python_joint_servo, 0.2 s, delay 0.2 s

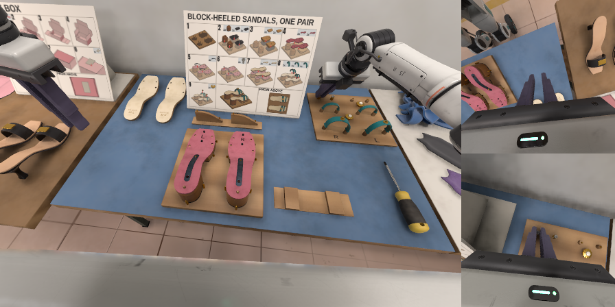R joints 78 29 -76 45 -111 60 15, 743 -317 33, 48 1 -88, 2 -100 0, 10. L joints 117 69 -102 107 103 -100 23, 410 360 181, 0 0 -100, 26 97 0, 19. Torso joints 354. Head 3 55. Camera 142 3 462, 57 3 -82, 5 -100 0
right.servo_j([1.356, 0.512, -1.320, 0.787, -1.932, 1.053, 0.267])
right.gripper.move(0.010)
left.servo_j([2.047, 1.212, -1.786, 1.872, 1.793, -1.745, 0.397])
left.gripper.move(0.019)
torso.move(0.354)
head.move(0.048, 0.958)

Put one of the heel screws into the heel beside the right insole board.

right.servo_j([1.371, 0.517, -1.318, 0.799, -1.930, 1.071, 0.270])
right.gripper.move(0.009)
